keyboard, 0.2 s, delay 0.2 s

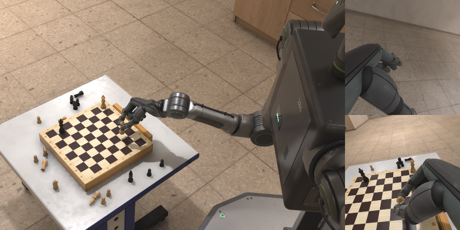R -85 1177 1147, -62 73 -27, -40 -1 91, 1, tips 18 40 148, 19 66 149, 7 52 86, -11 49 76, -26 46 69. L -35 1017 276, -49 63 60, 71 -11 70, 114, tips 18 13 147, 25 -124 148, 5 -124 149, -15 -125 145, -33 -123 122. Camera 1699, 6 70 72, 100 -9 0

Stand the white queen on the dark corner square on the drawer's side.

R> d16 f13 s3 x1
